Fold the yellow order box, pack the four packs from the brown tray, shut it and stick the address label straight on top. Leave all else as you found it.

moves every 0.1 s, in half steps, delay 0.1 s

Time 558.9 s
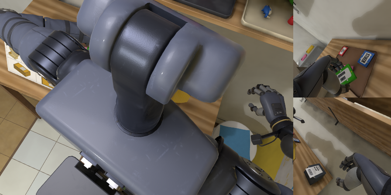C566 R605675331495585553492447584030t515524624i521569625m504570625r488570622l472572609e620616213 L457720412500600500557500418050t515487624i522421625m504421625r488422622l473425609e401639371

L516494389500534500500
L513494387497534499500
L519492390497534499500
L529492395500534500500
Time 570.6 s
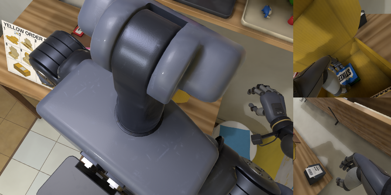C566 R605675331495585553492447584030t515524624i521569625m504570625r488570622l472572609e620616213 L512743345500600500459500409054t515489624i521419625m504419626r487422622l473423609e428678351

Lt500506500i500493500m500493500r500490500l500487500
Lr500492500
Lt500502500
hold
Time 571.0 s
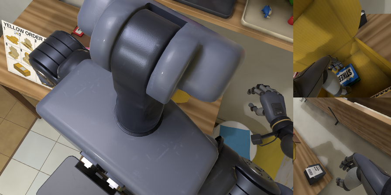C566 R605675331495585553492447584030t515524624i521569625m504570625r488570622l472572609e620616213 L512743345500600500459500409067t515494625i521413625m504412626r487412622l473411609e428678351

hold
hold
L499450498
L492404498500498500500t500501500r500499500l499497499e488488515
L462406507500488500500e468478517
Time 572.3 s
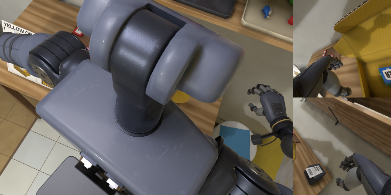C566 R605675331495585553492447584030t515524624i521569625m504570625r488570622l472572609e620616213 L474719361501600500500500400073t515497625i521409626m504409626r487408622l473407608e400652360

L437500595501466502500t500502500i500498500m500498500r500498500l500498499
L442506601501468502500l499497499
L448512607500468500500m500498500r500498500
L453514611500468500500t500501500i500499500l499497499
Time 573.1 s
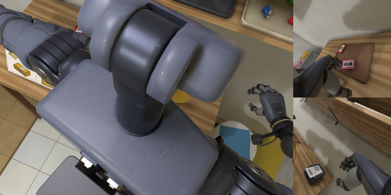C566 R605675331495585553492447584030t515524624i521569625m504570625r488570622l472572609e620616213 L450723407500600500548500413081t515501625i521405626m504406626r487405622l473406607e396631370

L460520607500470500500t500501500i500498500r500498500l499496498
L463516605501468502500
L467512603501468502500t500502500m500498500
L465512604501468502500
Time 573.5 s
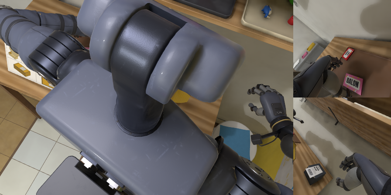C566 R605675331495585553492447584030t515524624i521569625m504570625r488570622l472572609e620616213 L442727431500600499568499427084t515502624i521403626m504404626r487403622l473406607e401637372

L462514603501468502500t500502500i500499500r500498500l499496498
L458518603503468501500
L459522598503470501500
L473538566501480502500
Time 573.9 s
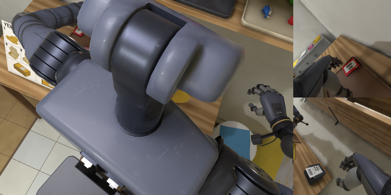C566 R605675331495585553492447584030t515524624i521569625m504570625r488570622l472572609e620616213 L433731454501600500584499446087t514505624i521402626m503403626r487401622l473405607e413648377

L489550532501492502500
L497534511
L500510500502500503500
hold
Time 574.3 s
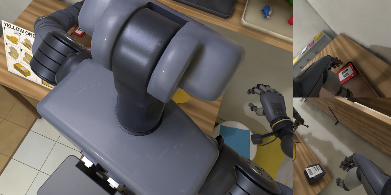C566 R605675331495585553492447584030t515524624i521569625m504570625r488570622l472572609e620616213 L431739461501600499587499451087t515505624i521402626m503403626r487401622l473405607e426655381

hold
L498500501
hold
L498508501
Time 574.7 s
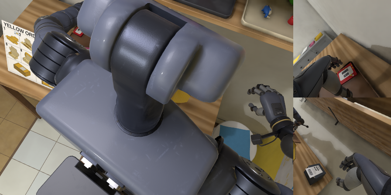C566 R605675331495585553492447584030t515524624i521569625m504570625r488570622l472572609e620616213 L431739461500600500587500452087t515505624i521402626m503403626r487401622l473405607e427655381

L497526502
L497534502
L500528500
L500516500
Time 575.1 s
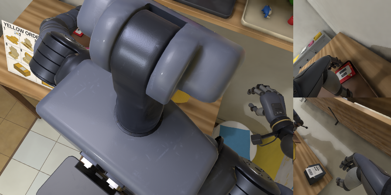C566 R605675331495585553492447584030t515524624i521569625m504570625r488570622l472572609e620616213 L430744461500600500587500452087t515505624i521402626m503403626r487401622l473405607e431657381

L500506500
hold
Lt500496500i500504500m501504500r500503500l500505502
Lt500488500i500511500m501511500r500511500l500506502
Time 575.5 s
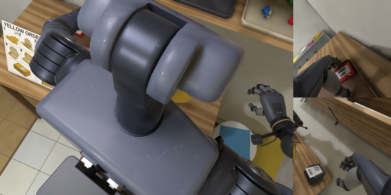C566 R605675331495585553492447584030t515524624i521569625m504570625r488570622l472572609e620616213 L430745461500600500587500451087t515505624i521402626m504403626r487401622l473405607e432658381

Li500511500m500502500r500511500l500506502
Lt500496500i500501500r500505500l499501500
Lt500500501i500498501m500498500l499496499
Lt501488500i500506500m500507499r500502500l499497499
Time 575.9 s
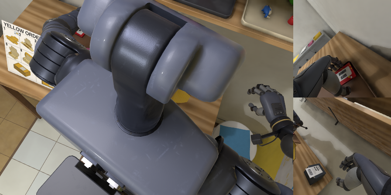C566 R605675331495585553492447584030t515524624i521569625m504570625r488570622l472572609e620616213 L430745461500600500587500451071t515495625i521410626m504406626r487411622l473414610e432658381

Lt501479498i500513499m500510499r500504500l499499499
Lt501480498i500512499m500508499
Lt501489499m500504500r500503500l500501500
Lt499513500i500498500m500501501r500501500
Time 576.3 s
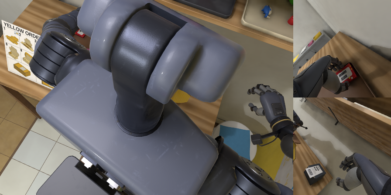C566 R605675331495585553492447584030t515524624i521569625m504570625r488570622l472572609e620616213 L430745461500600500587500452047t516479624i521418625m504415625r487414622l472413609e432658381

Lt499517500i500497500
Lt499519500i500495500
L500502500t500505500
Lt500498500i500499500
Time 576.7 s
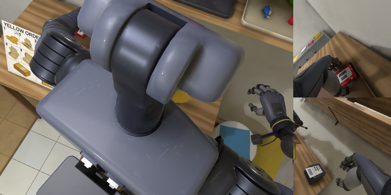C566 R605675331495585553492447584030t515524624i521569625m504570625r488570622l472572609e620616213 L430745461500600500587500452064t515495624i521415625m504416626r487415622l473413609e432658381

Li500501500
L503506498t500497500
L505512497t500496500i500504500m500504500r500504500l500504500
Lt500495500i500505500m500505500r500505500
Lt500495500i500505500r500505500l500504500
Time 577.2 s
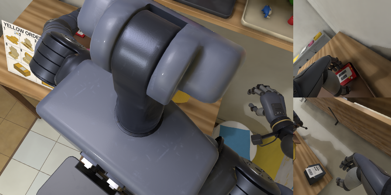C566 R605675331495585553492447584030t515524624i521569625m504570625r488570622l472572609e620616213 L430746461499600500587501452060t515491624i521416625m504416625r487416622l473414609e433658381

Lt500495500i500505500m500499500r500504500l500504500
Lt500499500i500501500m500501500r500503500l500504500
Lt500494500i500504500m500502500l500502500
Lt501487498i500508499m500505500
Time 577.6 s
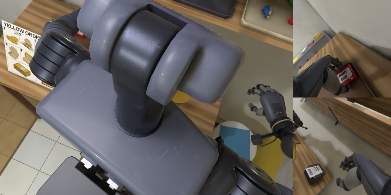C566 R605675331495585553492447584030t515524624i521569625m504570625r488570622l472572609e620616213 L430746461499600501588502452053t515486624i521418625m504418625r487422622l473420609e433658381

Lt501479496i500513498m500507499r500502500l500501500
L505506497t501485497i500511499
L505486497t500491499i500509500r500503500l500503500
L503464498t500498500i500507500m500506500e462478500
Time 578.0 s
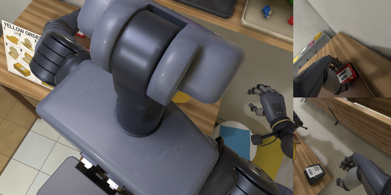C566 R605675331495585553492447584030t515524624i521569625m504570625r488570622l472572609e620616213 L430746461499600500587501452048t515481624i521419625m504418625r487423622l473421609e433658381

L503448493t500500501i500503500m500503501r500500499l500499500
L509444488t499509501i500496500m500499501r500497500l500497500
L500502500500500500500
L494526506
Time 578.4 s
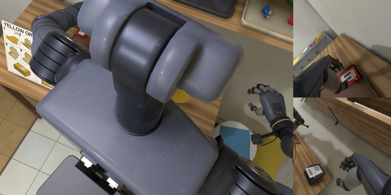C566 R605675331495585553492447584030t515524624i521569625m504570625r488570622l472572609e620616213 L432736460499600500587501451038t515477624i521426625m504424625r487424621l473421609e424653380

hold
hold
hold
L513510490506498510500t500502500i500499500m500498500r500499500l499498500
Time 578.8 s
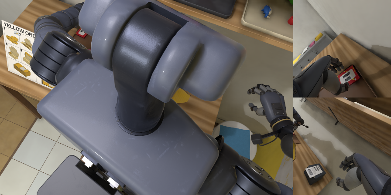C566 R605675331495585553492447584030t515524624i521569625m504570625r488570622l472572609e620616213 L431739461499600500587501452045t515483624i521423625m504423625r487422622l473420609e426655381

L525522483513498520500t500505500i500496500m500496500r500496500l499496500
L528528485513498520500t501510500i500490500m500491500r500490500l500493500
L523530491508498516500m500492500
L511526495
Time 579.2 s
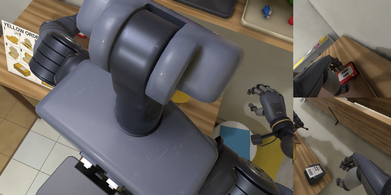C566 R605675331495585553492447584030t515524624i521569625m504570625r488570622l472572609e620616213 L435743458488599507587514453054t515488624i521418625m504418625r487418622l472416609e431659380

L501520497501500502500t500502500l500498500
L498514497l500498500
Lt500497500i500501500r500503500l500501500
L502514499499500503500t500493500i500504500m500501500
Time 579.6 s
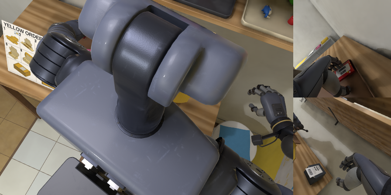C566 R605675330495585553492447584030t515524624i521569625m504570625r488570622l472572609e620616213 L436746457485599509587517454064t516492624i521413625m504413625r487412622l473411609e436661380

L503514498501500506500t500489500i500506500m500503500r500506500l500505500
L502512496t501482499i500509500m500505499
L501512494501500506500t502482499i500508500m500506500r500505500l500505500
L501512497502500508500t502482497i500510499m500507499
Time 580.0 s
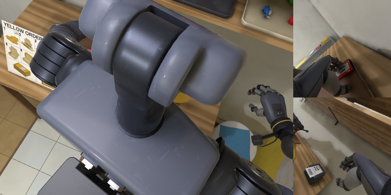C566 R605675331495585553492447584030t515524624i521569625m504570625r488570622l472572609e620616213 L438746457484598509587518454052t514484624i521419625m504416625r487418622l473416610e436661380

L503508498502500508500t501489498i500509499m500507499r500505500l500505500
L509508495503500505500t500492498i500509499m500507499
L510506494502500503500t499514503i500501501m500503501
hold
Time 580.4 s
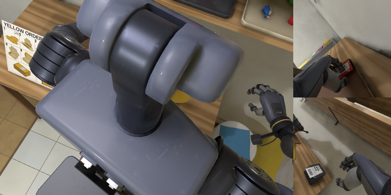C566 R605675331495585553492447584030t515524624i521569625m504570625r488570622l472572609e620616213 L438746457479597512586524455026t516466621i521425625m504424624r487423622l473421609e438663379

L502504499t499516503i500496501m500496501r500498500l500498500
L496492500494500490500t499517502i500495500m500494501r500496500l500496500
L490478504488500481500t499516502i500498500m500497501r500498500l500498500
L480472510483500473500t500518500i500491500m500492500r500491500l500491500
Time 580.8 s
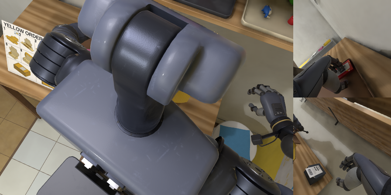C566 R605675331495585553492447584030t515524624i521569625m504570625r488570622l472572609e620616213 L438745456481598511586522455042t515480624i521422626m504422625r487422622l473420610e437662379

L480472513483502468500t500510500i500490500m500491500r500490500l500491499
L488482507489502479500t500505500i500492500l500493499
L497494502l500498499
hold
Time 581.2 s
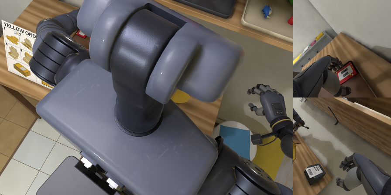C566 R605675331495585553492447584030t515524624i521569625m504570625r488570622l472572609e620616213 L435740458499600500588501453068t515495625i521412626m504413626r487412622l473412609e428657380

hold
L495510503506500510500t500503500i500496500m500496500r500497500l499494498
L489520502512500519500
L493524500509500515500
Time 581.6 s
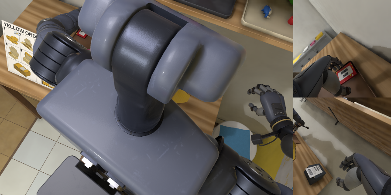C566 R605675331495585553492447584030t515524624i521569625m504570625r488570622l472572609e620616213 L435741459497600502588504453069t515495625i521411626m504411626r487410622l473412609e429657380

L498524501
L500522500
L500516500
L499512498
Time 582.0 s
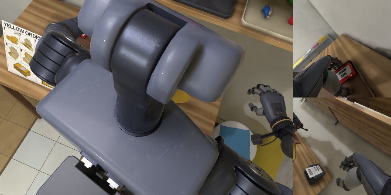C566 R605675331495585553492447584030t515524624i521569625m504570625r488570622l472572609e620616213 L434746459490599506588512453075t514498625i521408626m504408626r487408622l473407608e434660380

Lt501500500
L500512500499500503500t501500500
hold
Lt502499500
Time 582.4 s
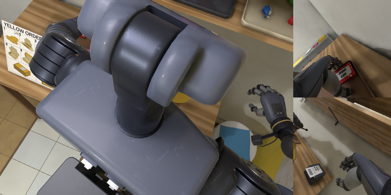C566 R605675331495585553492447584030t515524624i521569625m504570625r488570622l472572609e620616213 L434746459491599506588511453076t514499624i521408626m504408626r487408622l473407608e434660380

hold
L501512497t503499500
R499500506
hold
hold
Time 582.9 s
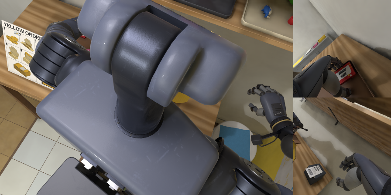C566 R605675331495585553492447584030t515524624i521569625m504570625r488570622l472572609e620616213 L434746459491599506588511453075t514499624i521408626m504408626r487408622l473407608e434660380

hold
L499512498498500501500t503499501
L499514498498500497500t502496501i500503500m500503500r500503500l500502501
L502514499t501494501i500501500m500501500
L505514497t501486500i500504500m500503500r500504500l500503501
